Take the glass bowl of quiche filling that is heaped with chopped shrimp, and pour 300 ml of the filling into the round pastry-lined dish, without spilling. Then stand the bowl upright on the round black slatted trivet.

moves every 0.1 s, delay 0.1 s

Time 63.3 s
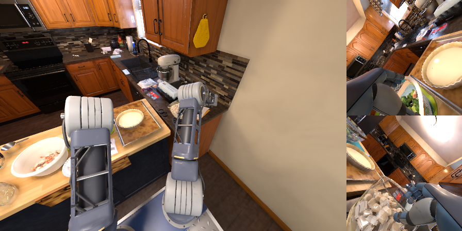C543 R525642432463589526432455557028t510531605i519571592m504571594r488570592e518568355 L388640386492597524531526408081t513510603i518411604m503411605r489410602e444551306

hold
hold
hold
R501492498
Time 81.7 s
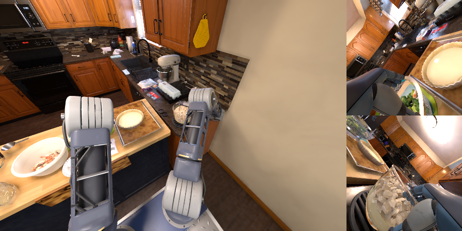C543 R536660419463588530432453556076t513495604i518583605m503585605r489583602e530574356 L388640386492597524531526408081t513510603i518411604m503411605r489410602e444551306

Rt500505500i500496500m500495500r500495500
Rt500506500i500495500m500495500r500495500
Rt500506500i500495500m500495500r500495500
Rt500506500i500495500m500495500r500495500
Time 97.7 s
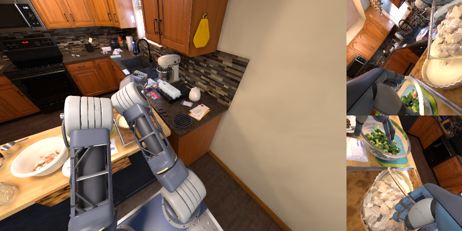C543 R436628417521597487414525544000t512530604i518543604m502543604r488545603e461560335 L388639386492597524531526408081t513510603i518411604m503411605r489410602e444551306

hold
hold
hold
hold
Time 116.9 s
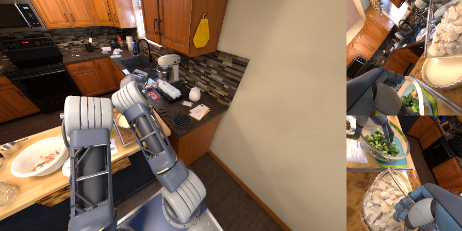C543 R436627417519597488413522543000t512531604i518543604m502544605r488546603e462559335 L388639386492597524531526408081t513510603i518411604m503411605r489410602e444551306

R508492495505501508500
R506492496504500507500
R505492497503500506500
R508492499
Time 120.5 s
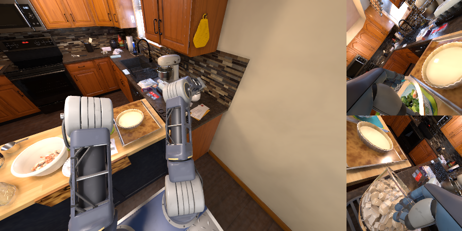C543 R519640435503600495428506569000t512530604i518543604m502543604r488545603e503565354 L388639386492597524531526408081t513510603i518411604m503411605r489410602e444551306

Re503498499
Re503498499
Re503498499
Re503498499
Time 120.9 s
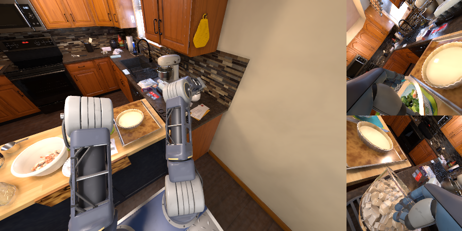C543 R519640435503600495428506569001t512530604i518543604m502543604r488545603e503565354 L388639386492597524531526408081t513510603i518411604m503411605r489410602e444551306

Re503498499
Re503498499
Re503498499
Re503498499
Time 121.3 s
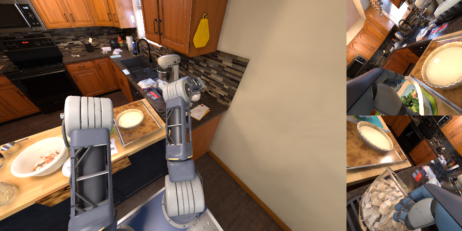C543 R519640435503600495428506569001t512530604i518543604m502543604r488545603e503565354 L388639386492597524531526408081t513510603i518411604m503411605r489410602e444551306

Re503498499
Re503498499
Re503498499
Re503498499
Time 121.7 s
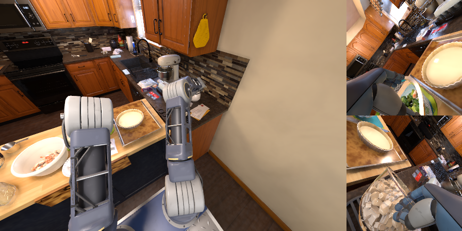C543 R519640435503600495428506569000t512530604i518543604m502543604r488545603e503565354 L388639386492597524531526408081t513510603i518411604m503411605r489410602e444551306

Re503498499
Re503498499
Re503498499
Re503498499
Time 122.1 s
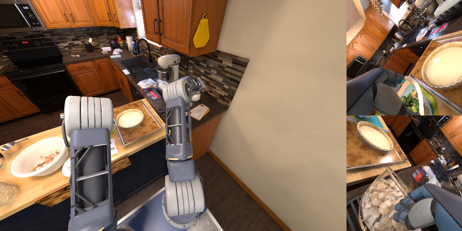C543 R519640435503600495428506569001t512530604i518543604m502543604r488545603e503565354 L388639386492597524531526408081t513510603i518411604m503411605r489410602e444551306

Re503498499
Re503498499
Re503498499
Re503498499
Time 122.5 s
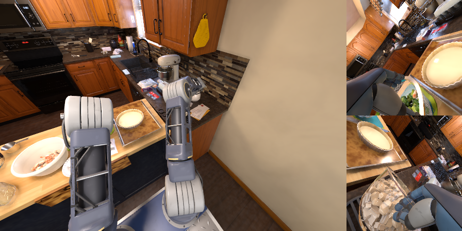C543 R519640435503600495428506569001t512530604i518543604m502543604r488545603e503565354 L388639386492597524531526408081t513510603i518411604m503411605r489410602e444551306

Re503498499
Re503498499
Re503498499
Re503498499
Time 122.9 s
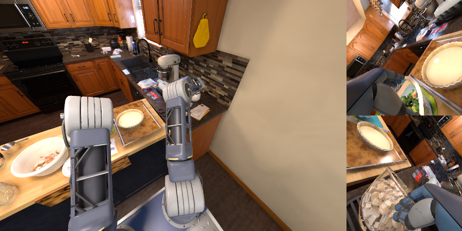C543 R519640435503600495428506569000t512530604i518543604m502543604r488545603e503565354 L388639386492597524531526408081t513510603i518411604m503411605r489410602e444551306

Re503498499
Re503498499
Re503498499
Re503498499
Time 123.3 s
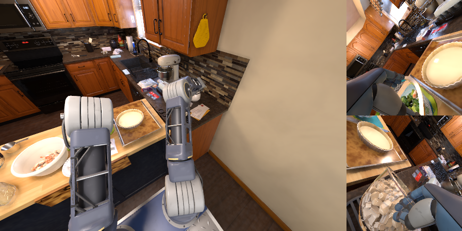C543 R519640435503600495428506569001t512530604i518543604m502543604r488545603e503565354 L388639386492597524531526408081t513510603i518411604m503411605r489410602e444551306

Re503498499
Re503498499
Re503498499
Re503498499
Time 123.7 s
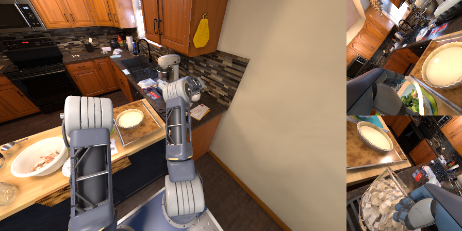C543 R519640435503600495428506569000t512530604i518543604m502543604r488545603e503565354 L388639386492597524531526408081t513510603i518411604m503411605r489410602e444551306

Re503498499
Re503498499
Re503498499
Re503498499
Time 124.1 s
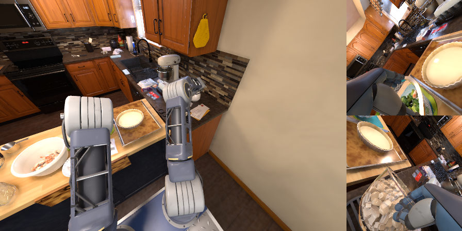C543 R519640435503600495428506569000t512530604i518543604m502543604r488545603e503565354 L388639386492597524531526408081t513510603i518411604m503411605r489410602e444551306

Re503498499
Re503498499
Re503498499
Re503498499
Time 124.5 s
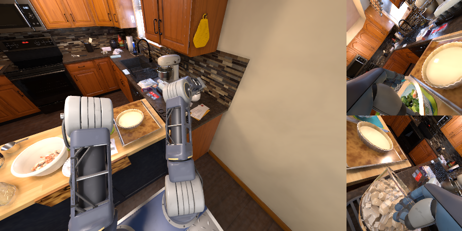C543 R519640435503600495428506569000t512530604i518543604m502543604r488545603e503565354 L388639386492597524531526408081t513510603i518411604m503411605r489410602e444551306

Re503498499
Re503498499
Re503498499
Re503498499
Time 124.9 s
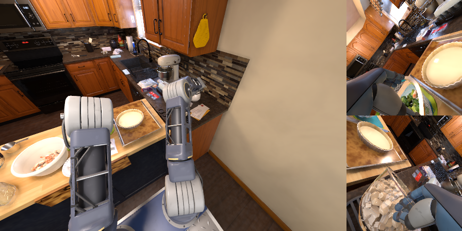C543 R519640435503600495428506569000t512530604i518543604m502543604r488545603e503565354 L388639386492597524531526408081t513510603i518411604m503411605r489410602e444551306

Re503498499
Re503498499
Re503498499
Re503498499
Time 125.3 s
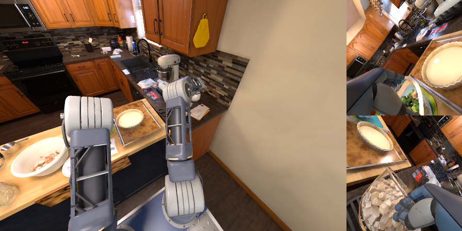C543 R519640435503600495428506569000t512530604i518543604m502543604r488545603e503565354 L388639386492597524531526408081t513510603i518411604m503411605r489410602e444551306

Re503498499
Re503498499
Re503498499
Re503498499
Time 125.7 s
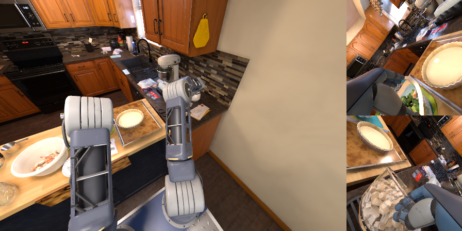C543 R519640435503600495428506569000t512530604i518543604m502543604r488545603e503565354 L388639386492597524531526408081t513510603i518411604m503411605r489410602e444551306

Re503498499
Re503498499
Re503498499
Re503498499
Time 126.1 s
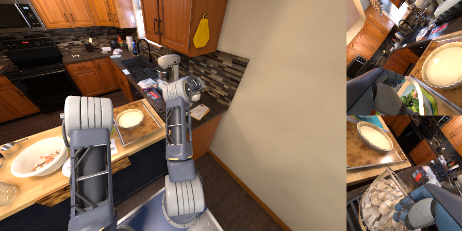C543 R519640435503600495428506569000t512530604i518543604m502543604r488545603e503565354 L388639386492597524531526408081t513510603i518411604m503411605r489410602e444551306

Re503498499
Re503498499
Re503498499
Re503498499
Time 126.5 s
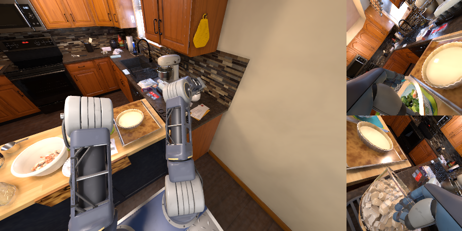C543 R519640435503600495428506569000t512530604i518543604m502543604r488545603e503565354 L388639386492597524531526408081t513510603i518411604m503411605r489410602e444551306

Re503498499
Re503498499
Re503498499
Re503498499
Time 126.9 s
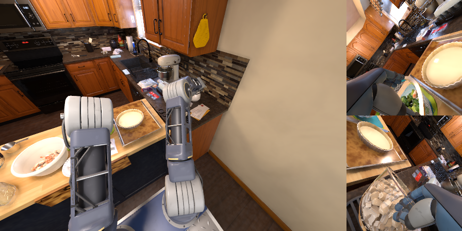C543 R519640435503600495428506569000t512530604i518543604m502543604r488545603e503565354 L388639386492597524531526408081t513510603i518411604m503411605r489410602e444551306

Re503498499
Re503498499
Re503498499
Re503498499
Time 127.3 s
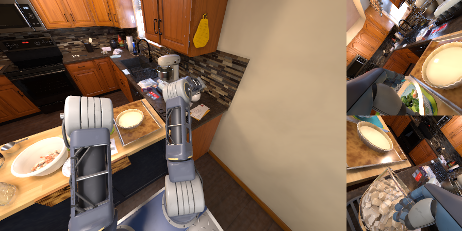C543 R519640435503600495428506569000t512530604i518543604m502543604r488545603e503565354 L388639386492597524531526408081t513510603i518411604m503411605r489410602e444551306

Re503498499
Re503498499
R495490497e500495498
R490488496503499501500e496492496
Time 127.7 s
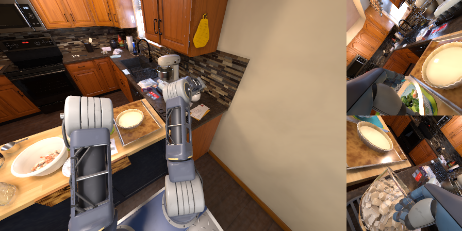C543 R519640435503600495428506569001t512530604i518543604m502543604r488545603e503565354 L388640386492597524531526408081t513510603i518411604m503411605r489410602e444551306

R484485495e494490495
R481483494502498502500e492489493
R478482493502497502500e492489493
R475482493502497502500e490488491
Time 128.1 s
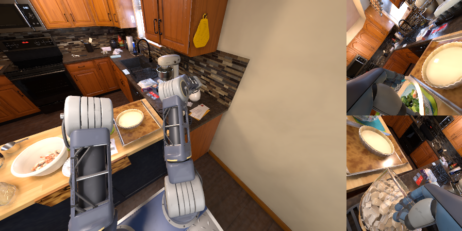C543 R512637433503600494426506567000t512530604i518543604m502543604r488545603e499562352 L388639386492597524531526408081t513510603i518411604m503411605r489410602e444551306

R470481492502497501500e488487490
R468480490502497501500e487486489
R466480490502497502500e486486487
R464480490502496502500e486488488
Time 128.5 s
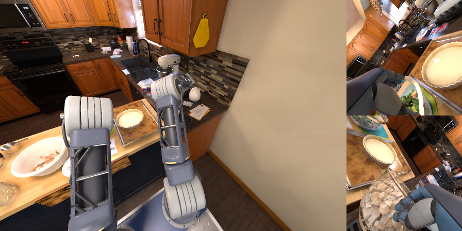C543 R499633430504600494423507563000t512530604i518543604m502543604r488545603e493557347 L388639386492597524531526408081t513510603i518411604m503411605r489410602e444551306

R463481489502496501500e486489489
R464481489502496501500e487490488
R464481490502496501500e488491489
R464483490502496501500e488492490
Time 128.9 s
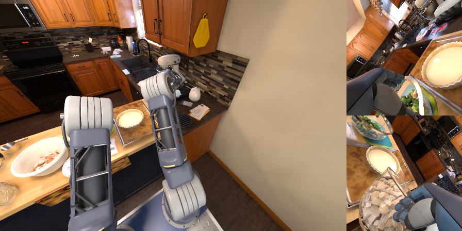C543 R483628426506600494419509558000t512530604i518543604m502543604r488545603e485553342 L388639386492597524531526408081t513510603i518411604m503411605r489410602e444551306

R463485489502496502500e487493490
R464488489502497502500e486495491
R464491490502497501500e488497493
R464492490502496501500e488498493
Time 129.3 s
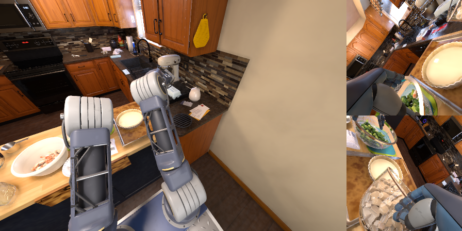C543 R467625422507600493416509554000t512530604i518543604m502543604r488545603e478551337 L388639386492597524531526408081t513510603i518411604m503411605r489410602e444551306

R465492490502496502500e488499494
R466493490502497502500e489499496
R469494490502497501500e490500496
R472495491502497501500e490501497
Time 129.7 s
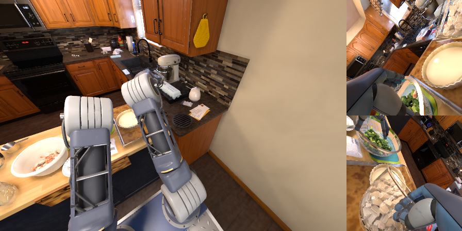C543 R452625418508599493413510549000t512530604i518543604m502543604r488545603e472551334 L388639386492597524531526408081t513510603i518411604m503411605r489410602e444551306

R476495493502498502500e493501500
R480494494502498502500e494501500
R484494495502498502500e495501500
R487494495e496501500
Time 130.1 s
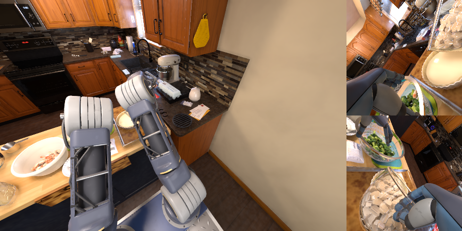C543 R442626416509599494411511545000t512530604i518543604m502543605r488546603e468552332 L388640386492597524531526408081t513510603i518411604m503411605r489410602e444551306

R492493497e499500501
R497492498502500502500e501499502
Re503499502
Re503498501
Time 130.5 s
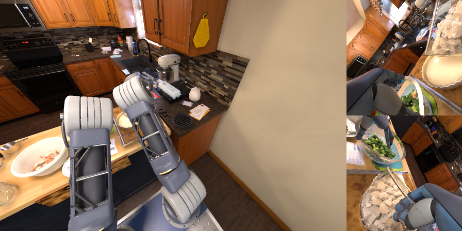C543 R439627415510599493411512544000t512530604i518543604m502543605r488546603e466552332 L388639386492597524531526408081t513510603i518411604m503411605r489410602e444551306

hold
hold
hold
hold
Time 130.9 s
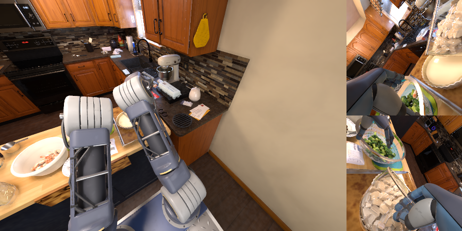C543 R439627415510599494411512545000t512530604i518543604m502543605r488546603e466552332 L388639386492597524531526408081t513510603i518411604m503411605r489410602e444551305

hold
hold
hold
hold
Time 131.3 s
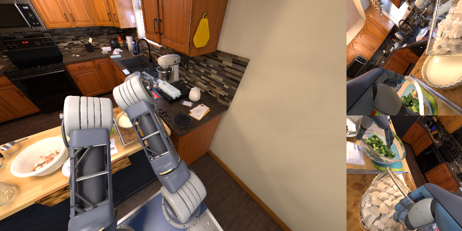C543 R439627415510599494411512545000t512530604i518543604m502543604r488546603e466552332 L388639386492597524531526408081t513510603i518411604m503411605r489410602e444551306

hold
hold
hold
hold
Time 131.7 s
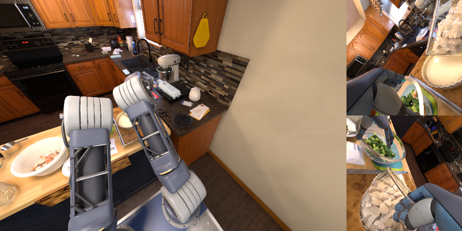C543 R439627415510599494411512545000t512530604i518543604m502543605r488546603e466552332 L388639386492597524531526408081t513510603i518411604m503411605r489410602e444551306

R498492500501500501500
R496492501500500500500
R494492502499500498500
R493492503499500497500
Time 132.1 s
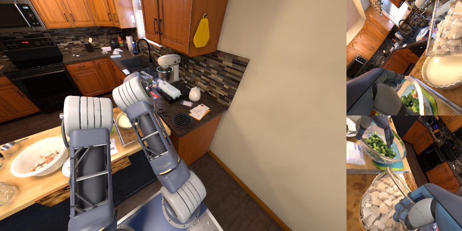C543 R438626415512599492412515544000t512530604i518543604m502543605r488546603e465553332 L388639386492597524531526408081t513510603i518411604m503411605r489410602e444551306

R491492504498500496500
R490492505498500495500
R490493505499500495500
R490494504499500496500
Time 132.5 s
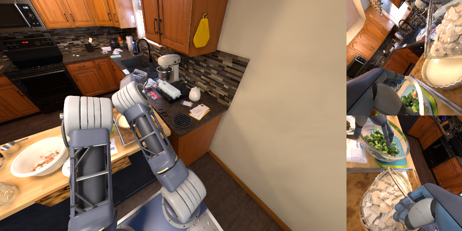C543 R435626417522597487413525543000t512531604i518543604m502544605r488546603e462559335 L388639386492597524531526408081t513510603i518411604m503411605r489410602e444551305

R492492503499500496500
R494489502499500497500
R496488501500500499500
R497490501500500499500
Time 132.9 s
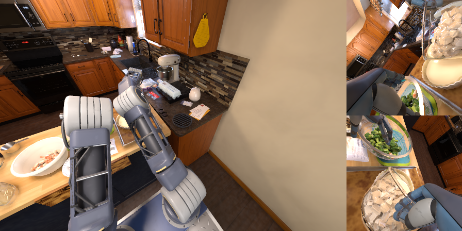C543 R432626419529594483415533542000t512531604i518543605m502544605r488546603e459565339 L388639386492597524531526408081t513510603i518411604m503411605r489410602e444551305

R498491501
R498492500501500500500
hold
R499492499
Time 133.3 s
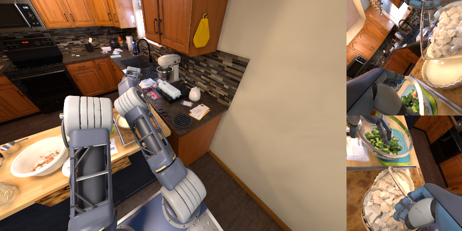C543 R431625419531594483416535542000t512531604i518544605m502544605r488546603e459567340 L388639386492597524531526408081t513510603i518411604m503411605r489410602e444551305

hold
hold
hold
hold
